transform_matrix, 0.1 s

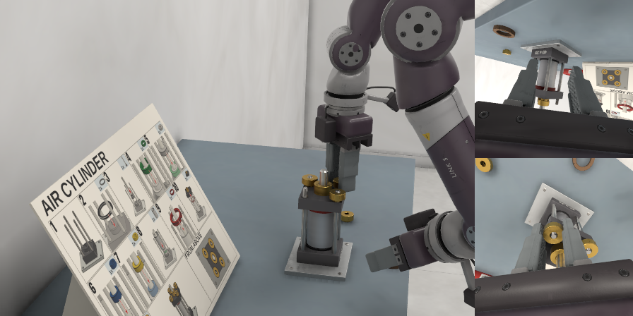R 460 -38 138, 0 -1 -100, -74 67 0, 26. L 350 90 80, 66 -48 -58, 59 81 0, 42. Base. Camera 173 1162 633, 34 -87 -35, -93 -37 1
right matrix: -0.674 -0.739 -0.003 0.460 -0.739 0.674 -0.006 -0.038 0.006 -0.002 -1.000 0.138; gripper: 0.026
left matrix: -0.467 0.591 0.658 0.350 0.339 0.807 -0.484 0.090 -0.817 -0.003 -0.577 0.080; gripper: 0.042
base: 0.000 0.000 0.000

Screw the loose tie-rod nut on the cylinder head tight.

right matrix: -0.950 -0.311 -0.006 0.459 -0.311 0.950 -0.004 -0.037 0.007 -0.002 -1.000 0.138; gripper: 0.000
left matrix: -0.467 0.591 0.658 0.350 0.340 0.807 -0.483 0.090 -0.816 -0.002 -0.578 0.080
